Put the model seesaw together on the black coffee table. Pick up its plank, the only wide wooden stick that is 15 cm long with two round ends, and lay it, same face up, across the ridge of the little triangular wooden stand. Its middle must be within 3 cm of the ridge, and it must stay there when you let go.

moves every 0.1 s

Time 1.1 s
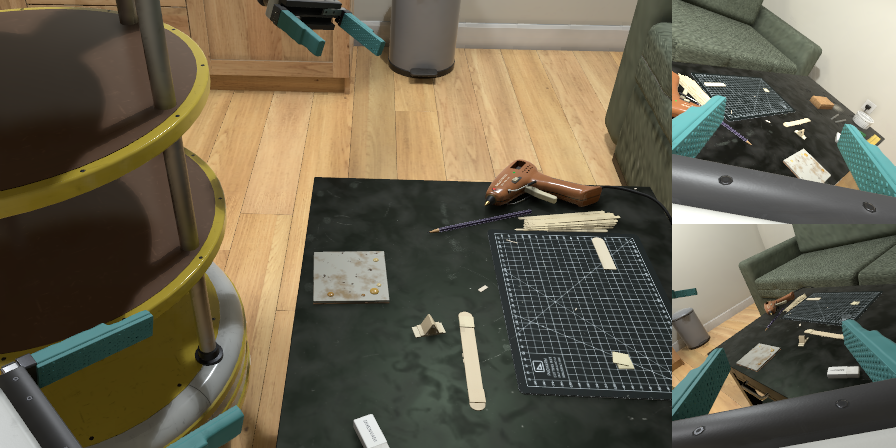C538 R473605340569516570570512429110e394517322 L507601488558516420425474440110e466503557

R499499500 L499499500500500500460
L502501493502502500460
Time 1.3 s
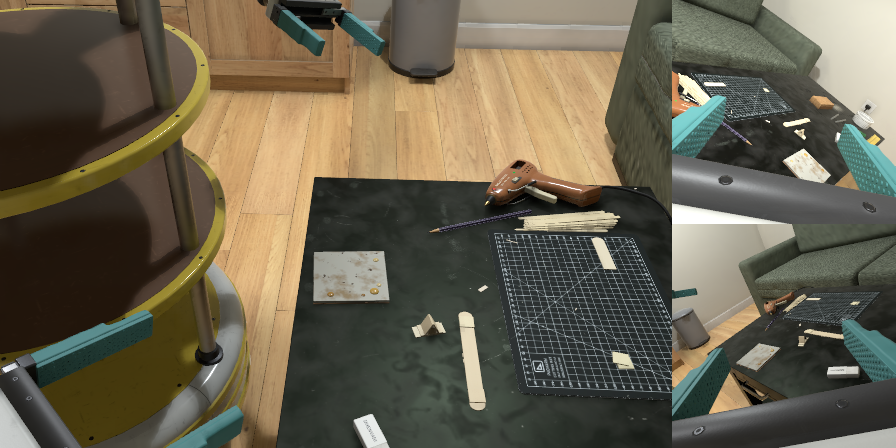C538 R473605339569516570569512429110e394517322 L507601488558517420424474440110e466503557

L506505481505504500460
L510508467508507500500
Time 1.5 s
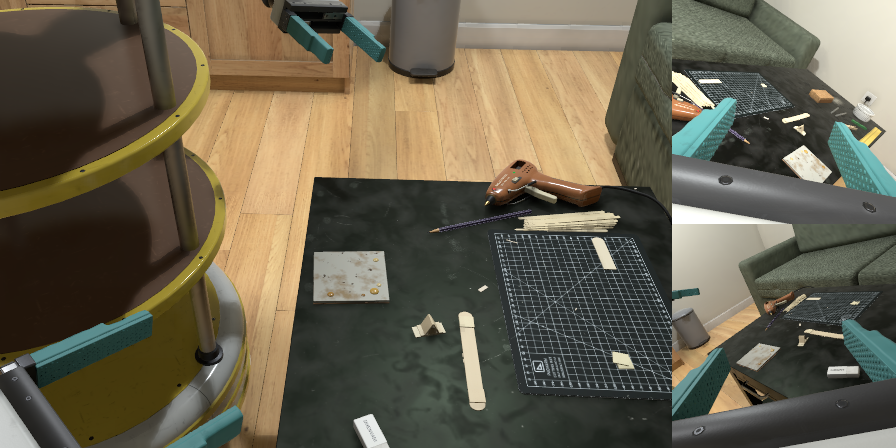C538 R472605339569516570569512429110e394517322 L509603482555520419422477442080e468503555

L513511457511509500460
L515512452512510500460
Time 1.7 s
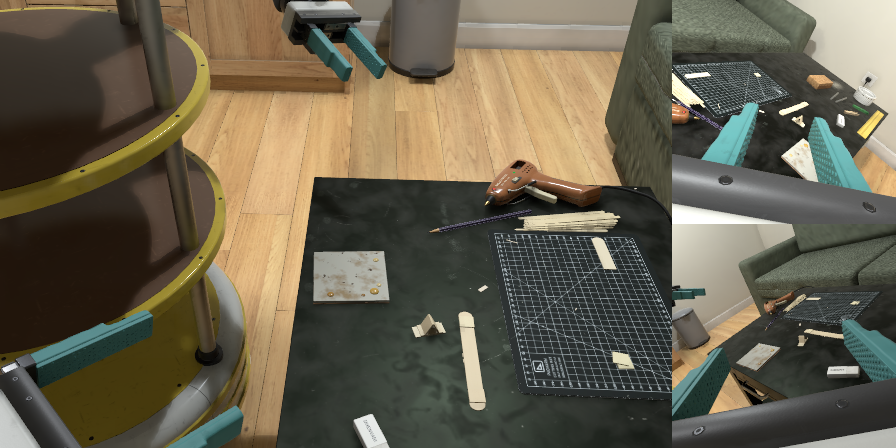C538 R473605339569516570569512429110e394517322 L512605472549527417418482446041e475502552

L515513451513511501500
L515514451513511501500
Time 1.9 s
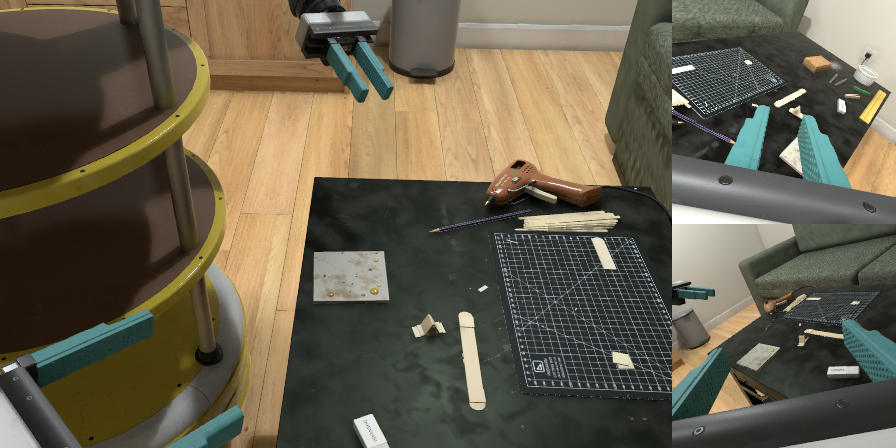C538 R473605340569516570569512429110e394517322 L516608461541536416414486452030e483501547

L515514451513511501500
L516514451513511501500
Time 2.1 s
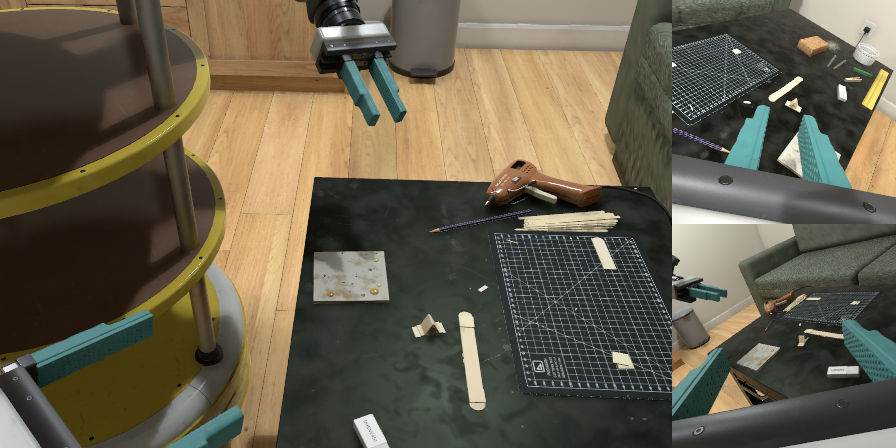C538 R473605340569516570569512429110e394517322 L520612450534544417410490458030e491501541

L516514452513511500500
L515515453514510500500e531501467
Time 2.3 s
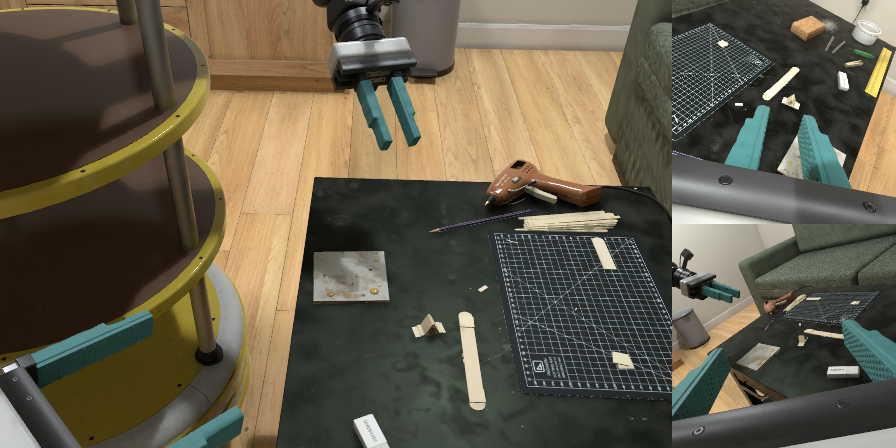C538 R473605339569516570569512429110e394517322 L523615439527552419407494465030e498500534

L515515453514510501500e531502463
L515515453513511501500
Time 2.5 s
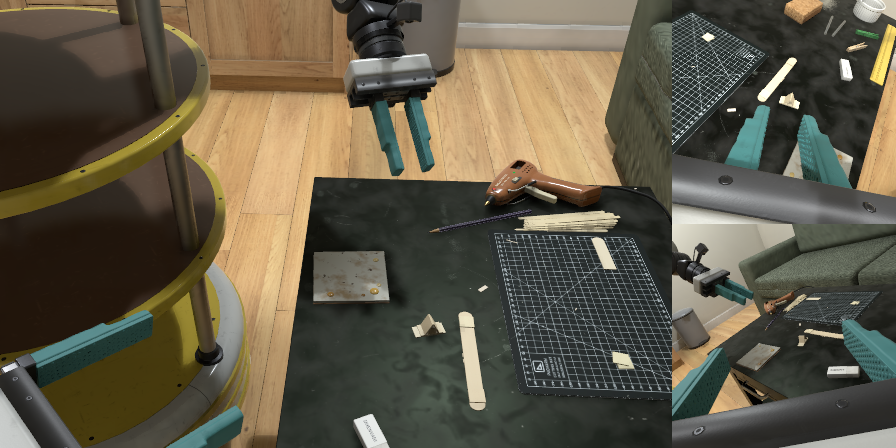C538 R473605339569516570569512429110e394517322 L526618431522558422405496470030e505501526

L516516453513511500500
L516517454513510500500
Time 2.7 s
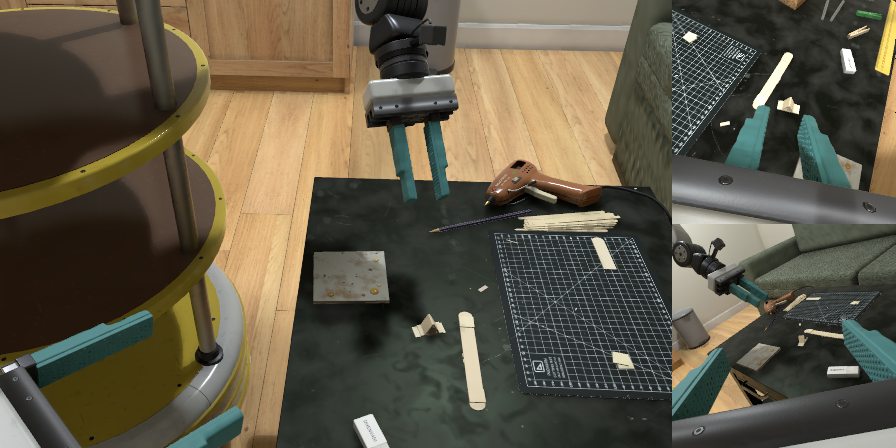C538 R473605339569516570569512429110e394517322 L531623418514567427402499480030e512501515

L516517454513510500500
L516518455513511500500e520508445
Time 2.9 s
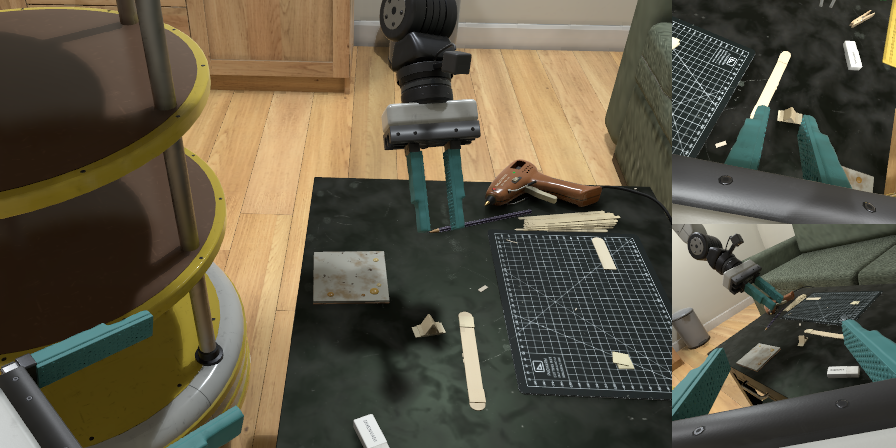C538 R473605339569516570569512429110e394517322 L534627408508574433401500488030e519501502

L517519455513511500500e508529466
L516519461512509500500e501538476
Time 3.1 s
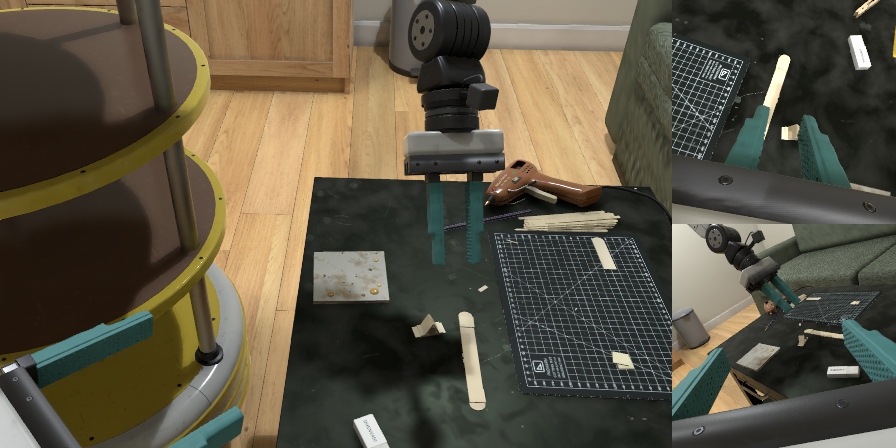C538 R473605339569516570569512429110e394517322 L538631398502580440400500496030e520507495

L513518468511508500500e502531469
L510515476508506500500e503520467
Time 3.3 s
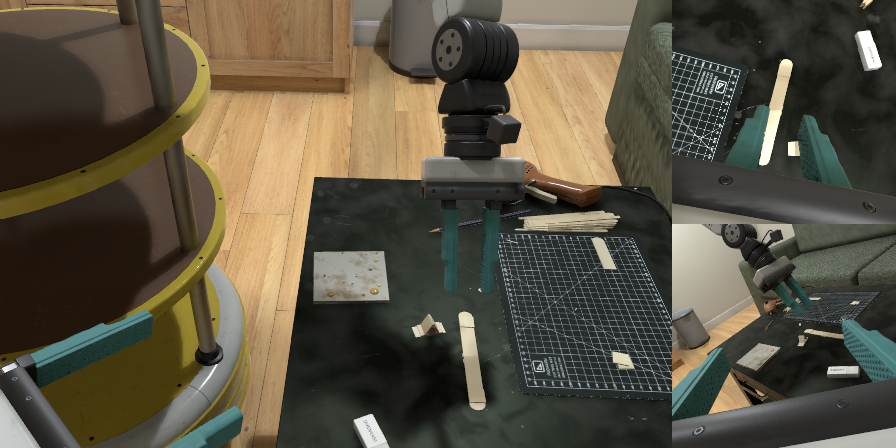C538 R472605339569516570569512429110e394517322 L540635391499584446400500502030e521515489

L506510483506504500500e502513474
L503505491e501507484
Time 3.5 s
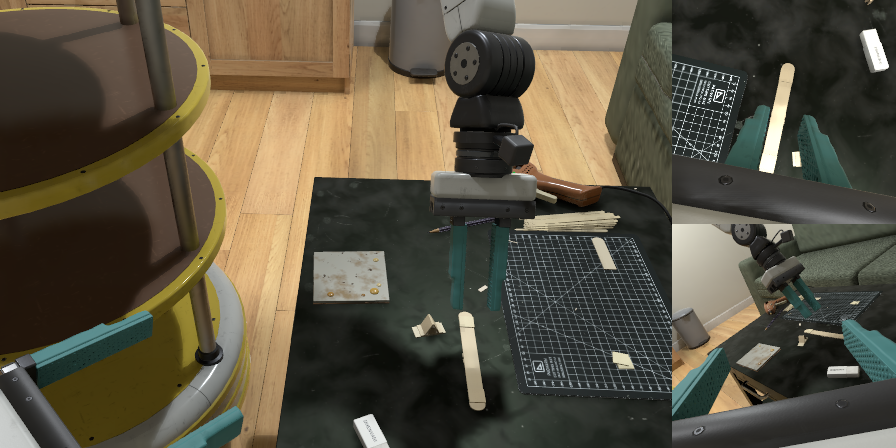C538 R473605339569516570569512429110e394517322 L541637389497586449400499504030e521518484

L501502497501501499500
hold
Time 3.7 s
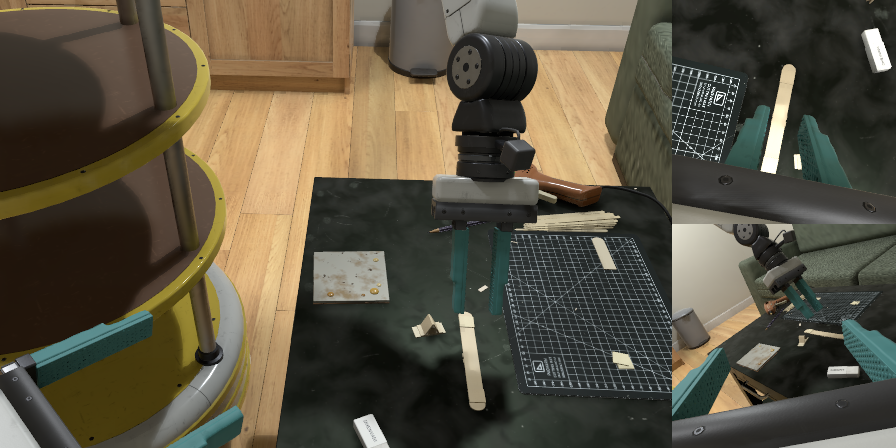C538 R473605339569516570569512429110e394517322 L542638388497586450400500505030e521518482

hold
hold
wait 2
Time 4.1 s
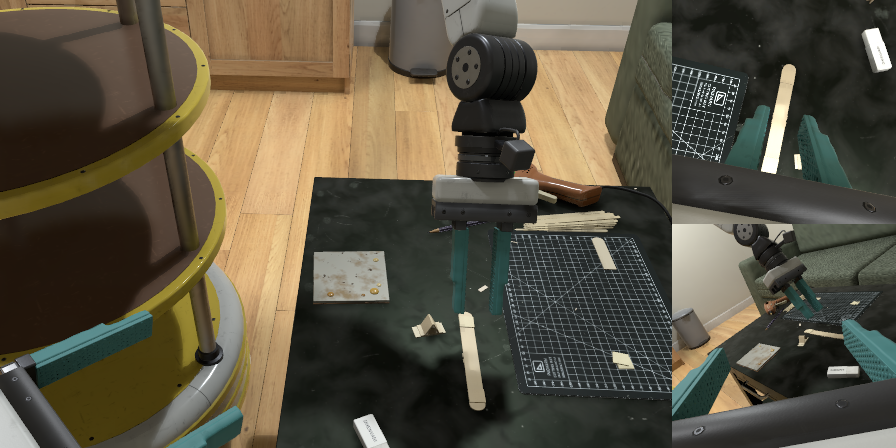C538 R472605339569516570569512429110e394517322 L542638388497586450400500505030e521518482

L499498500
hold
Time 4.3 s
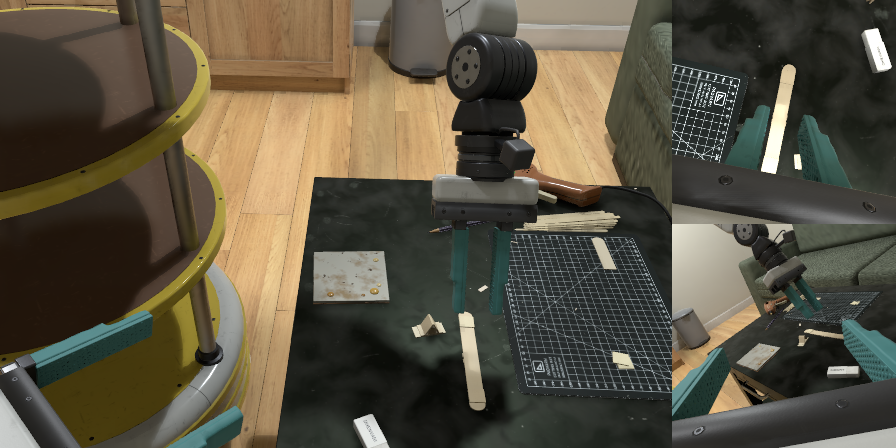C538 R473605339569516570569512429110e394517322 L542638388497586450400500505030e521518482

hold
L500501502
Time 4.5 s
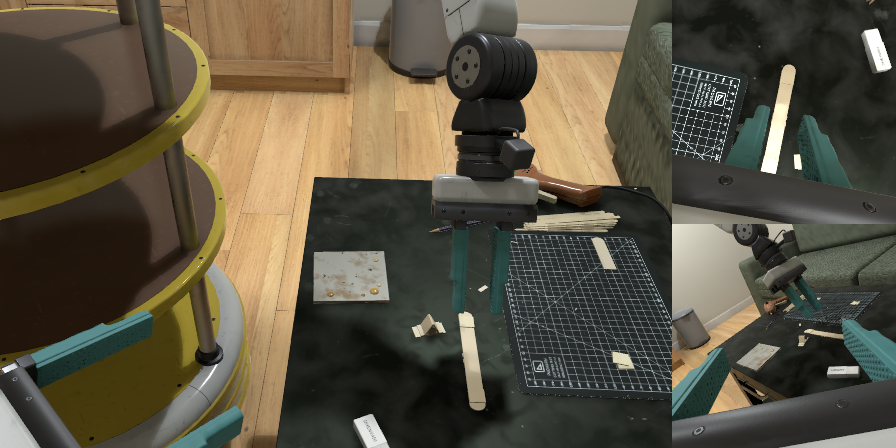C538 R473605339569516570570512429110e394517322 L542638388497586450400500505030e521518482

L501509505
L501518508
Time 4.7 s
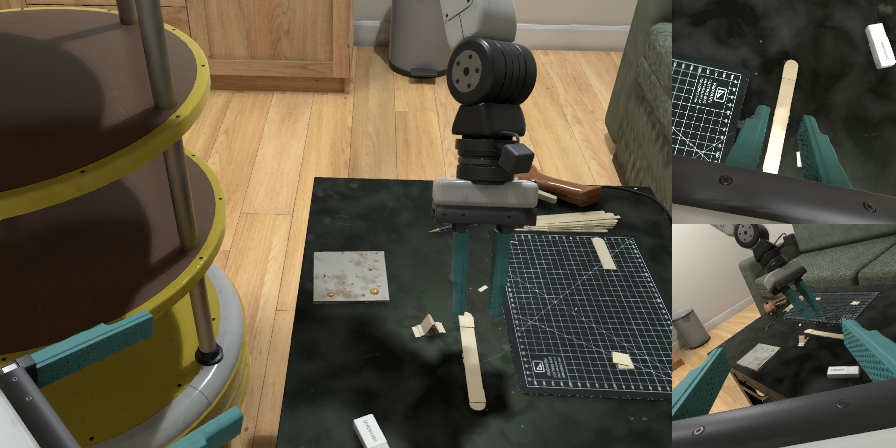C538 R473605339569516570570512429110e394517322 L542641389497587450400500505030e521520483

L501525507
L501527503
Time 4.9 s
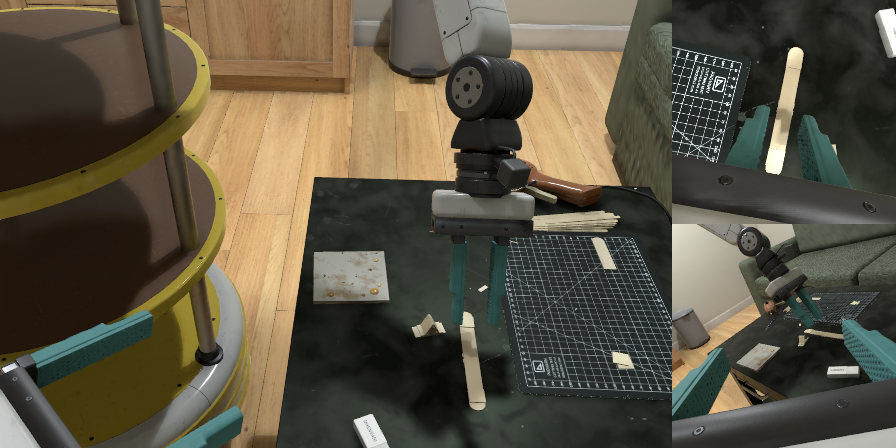C538 R473605339569516570569512429110e394517322 L543647391497586450400500505030e519525483

L499523501
L499516501
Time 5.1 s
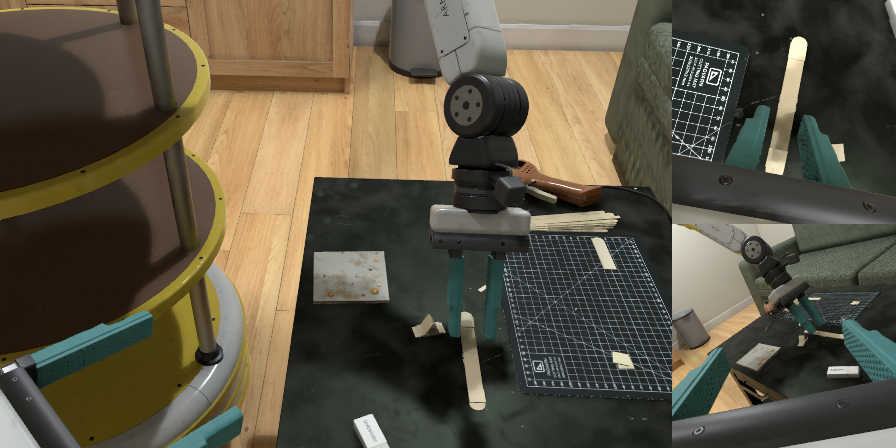C538 R473605339569516570569512429110e394517322 L542652391497586450400500505030e517531483

L500509500
L500504500
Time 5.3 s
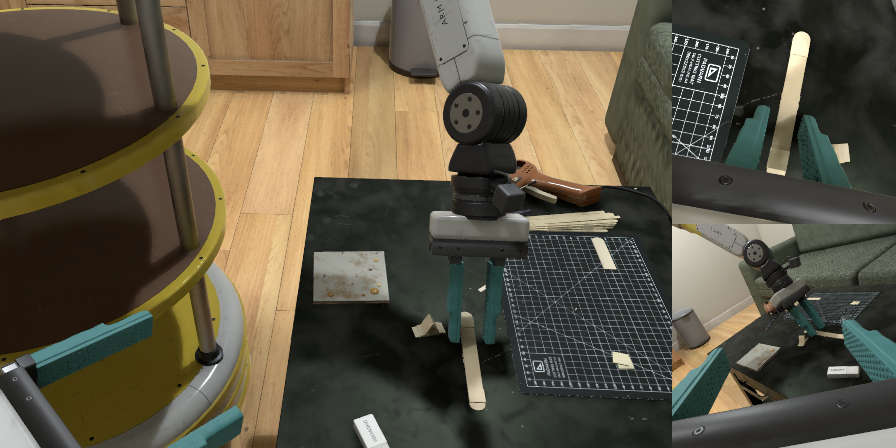C538 R473605339569516570569512429110e394517322 L543653391497586450400500505030e516533482

L499501500
hold
hold
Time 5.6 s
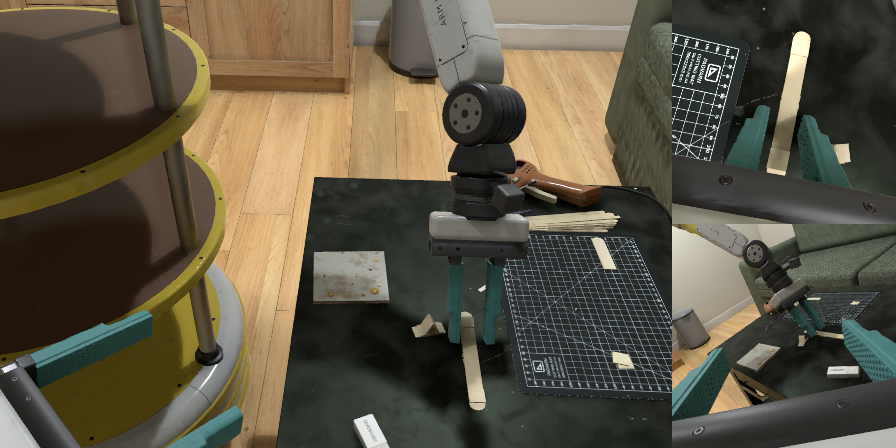C538 R472605339569516570570512429110e394517322 L543653391497586450400500505030e516534482

L499501500500500500483
hold
hold
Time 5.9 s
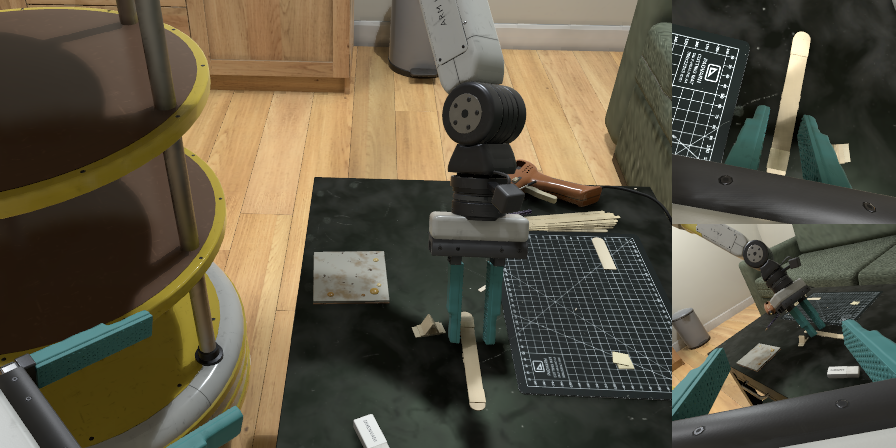C538 R472605339569516570570512429110e394517322 L543653391497586450400500505030e516534482

hold
hold
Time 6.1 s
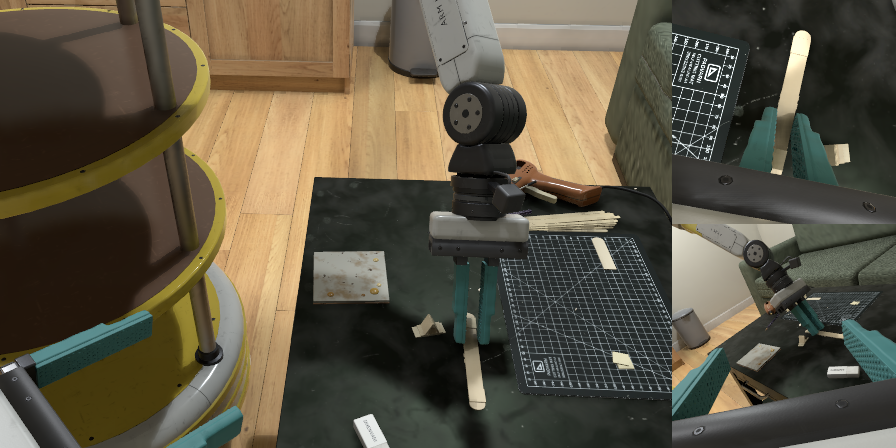C538 R472605339569516570569512429110e394517322 L543653391497586450400500505017e516534482

hold
L499497500500500500496
L499491500500500500505
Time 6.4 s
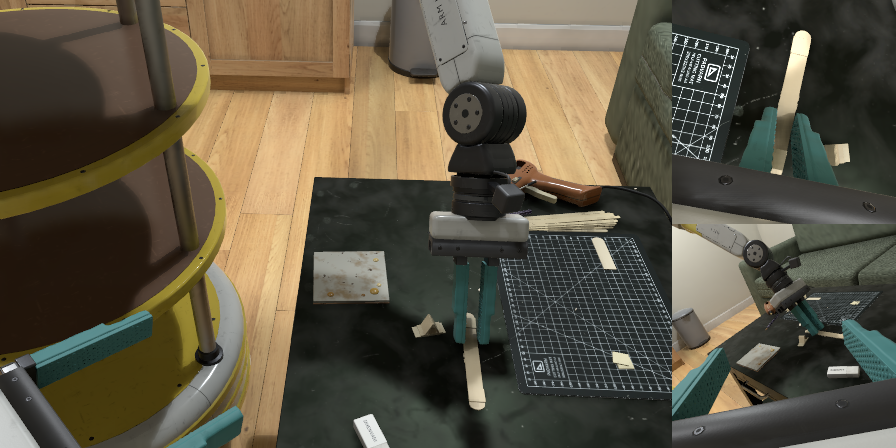C538 R473605339569516570569512429110e394517322 L543653391497586450400500505017e516533482

L500482500500499500500
L500476500500496500500
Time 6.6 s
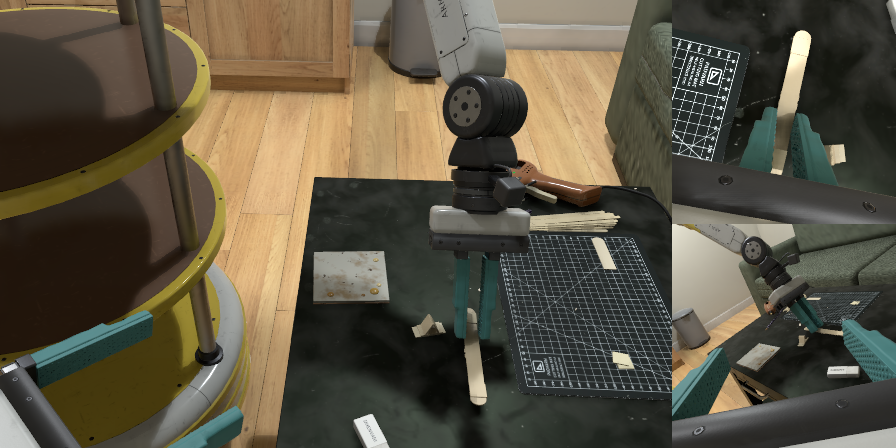C538 R473605339569516570570512429110e394517322 L543650391498586450400500504017e517530483

L500478500501494500500
L499487500501492500500
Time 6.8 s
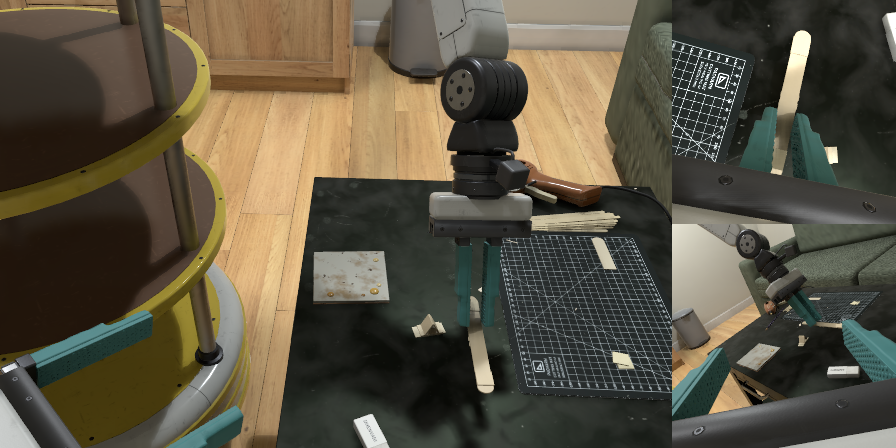C538 R472605339569516570569512429110e394517322 L543645391500587450400500500017e520522481

L496495499500490500500e515457454
L496495499500488501500e513444423
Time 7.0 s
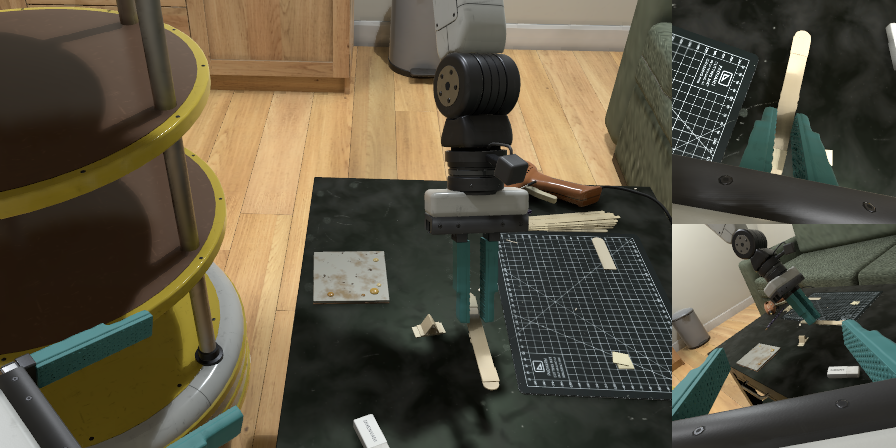C538 R472605339569516570569512429110e394517322 L542644390504587450400500492017e523513473

L501489500500486501500e502446410
L503487502500483500500e493462425
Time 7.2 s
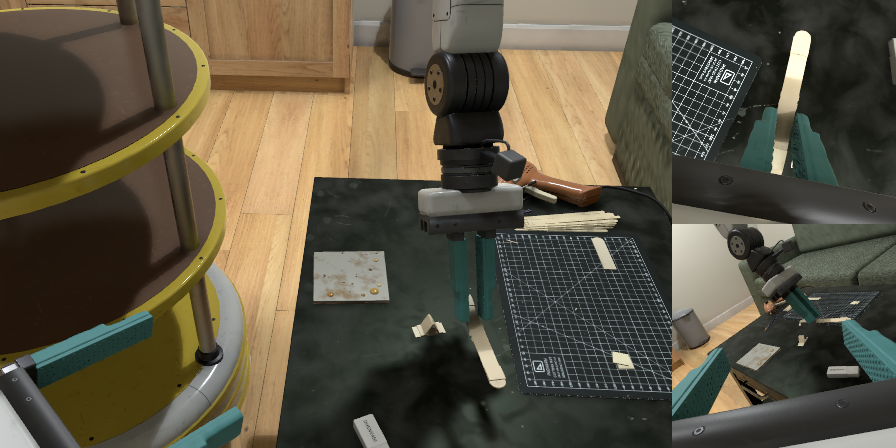C538 R473605339569516570569512429110e394517322 L542642390508586450402498482017e525501454

L502489502501482499500e489476444
L498493501501482499500e489486457
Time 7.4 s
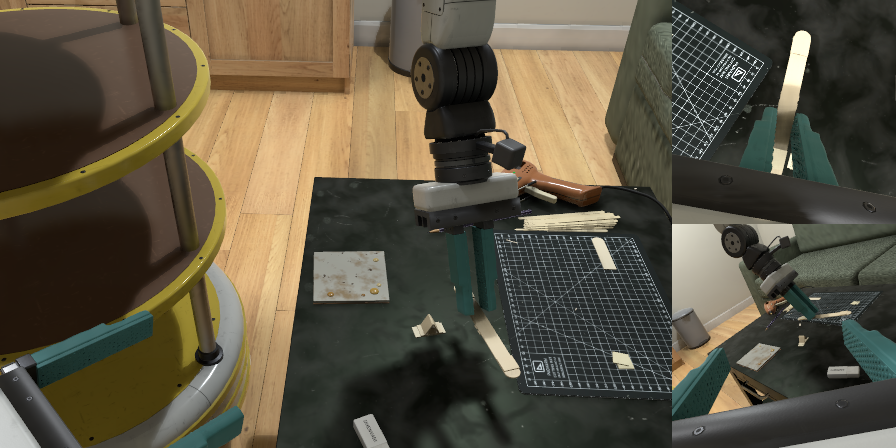C538 R473605340569516570570512429110e394517322 L543639390515586452405499469017e522495442

L494496500501482499500e488492462
L492498500501482499500
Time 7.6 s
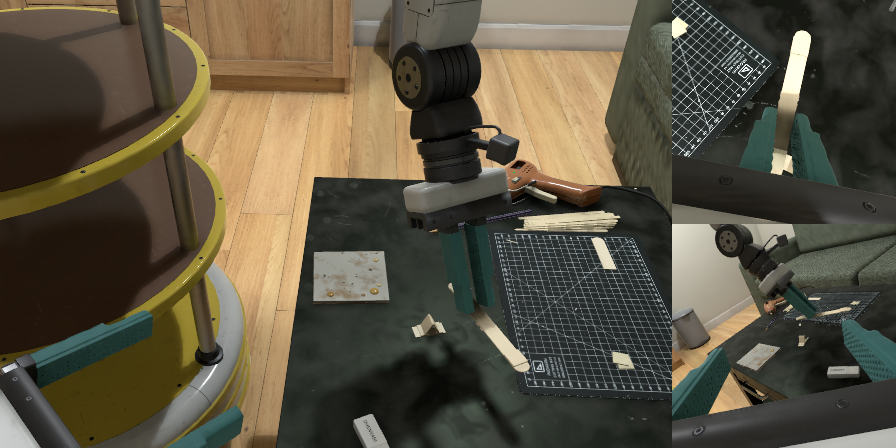C538 R472605339569516570569512429110e394517322 L542638390522586455410499456017e520492434

L492499499501482500500
L492500499500482500500e483500463
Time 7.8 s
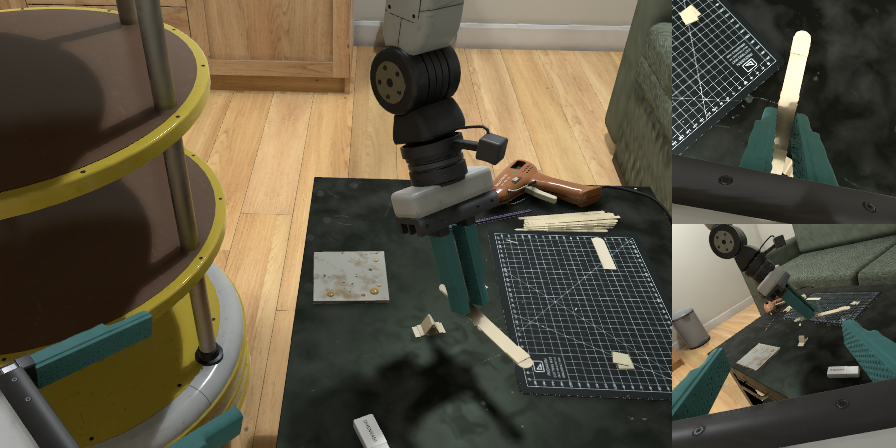C538 R472605339569516570569512429110e394517322 L540638390527587458417500444017e517491427

L491501500500483500500e473501450
L491501501501484500500e454505429
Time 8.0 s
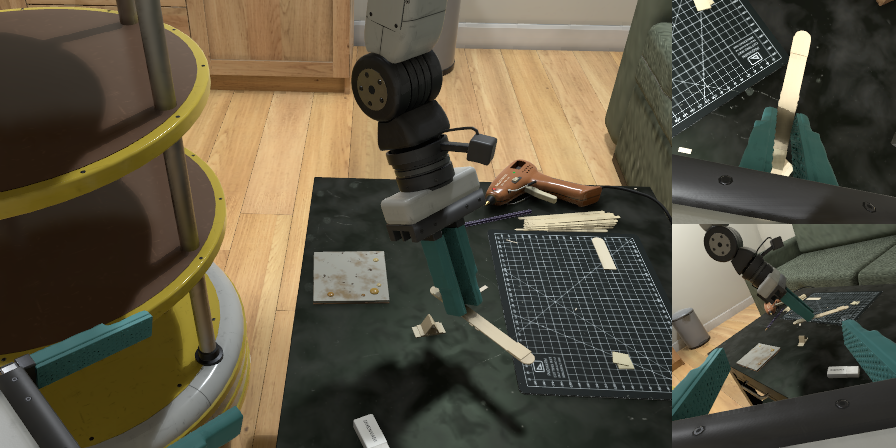C538 R472605339569516570569512429110e394517322 L538638390532587462425499434017e512491417

L492501501501484499500e432514415
L493500500501484499500e415525415
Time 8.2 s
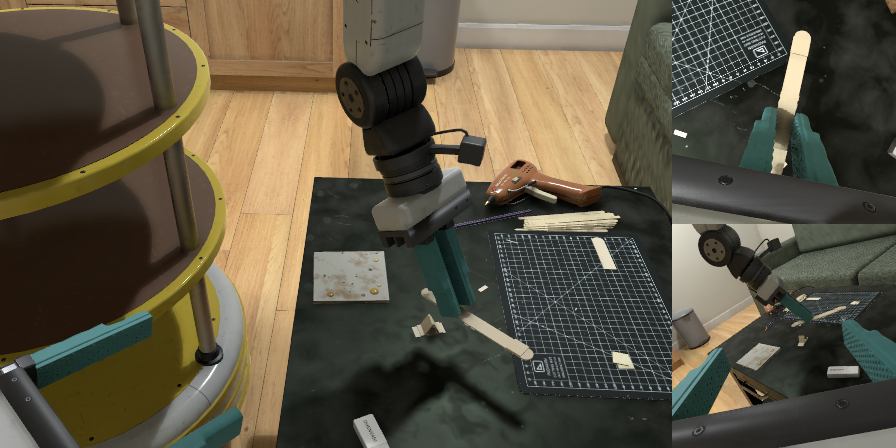C538 R472605339569516570569512429110e394517322 L537639390536587466433499426017e499493399

L493500499501483499500e403536427
L493500499501482499500e402542445
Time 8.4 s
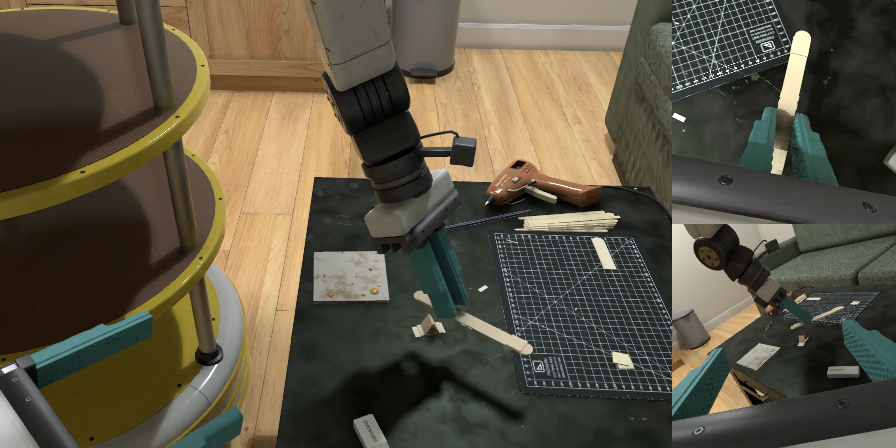C538 R472605339569516570570512429110e394517322 L535639390540587471443499418017e480500383

L493499499500482498500e415539465
L492500500500482498500e436528481
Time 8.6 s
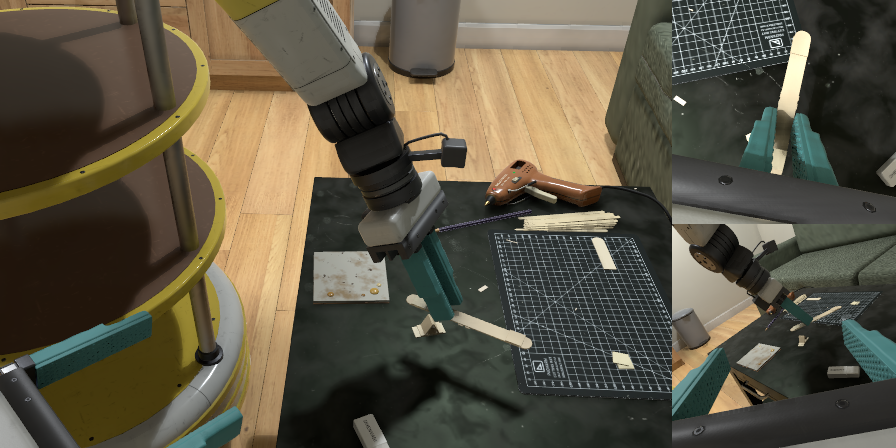C538 R472605339569516570570512429110e394517322 L534638389544587477454499411017e461508375

L491502501501481499500e454517490
L491502501501481500500e468508494
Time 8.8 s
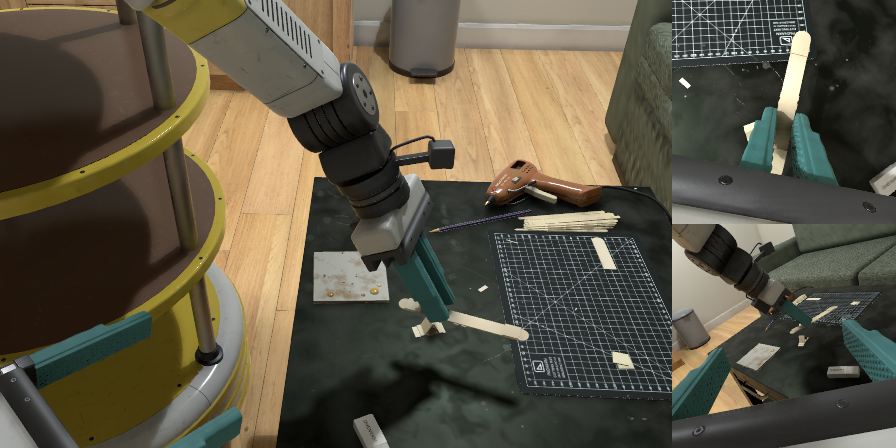C538 R472605339569516570570512429110e394517322 L532639389547586483468500405017e451512373

L491502501500482500500e480502496
L490503502500482500500e488498497
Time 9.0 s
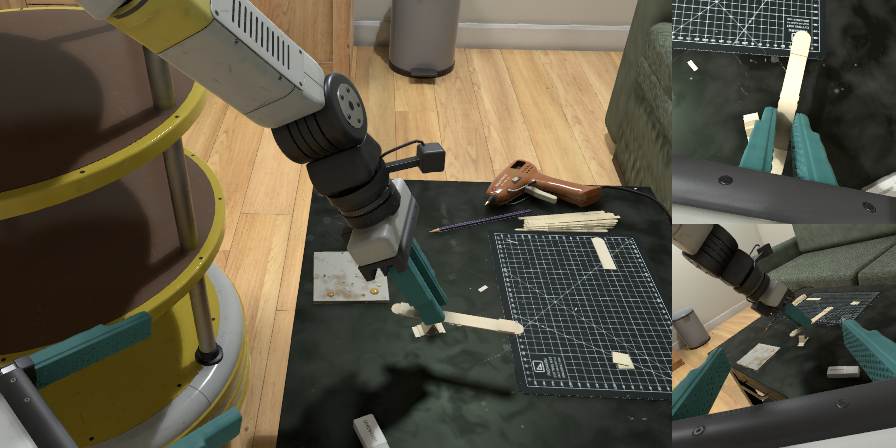C538 R472605339569516570570512429110e394517322 L530639389549586490481500402017e446512371

L490503502501482500500e493495498
L491503500501482500500e497494498
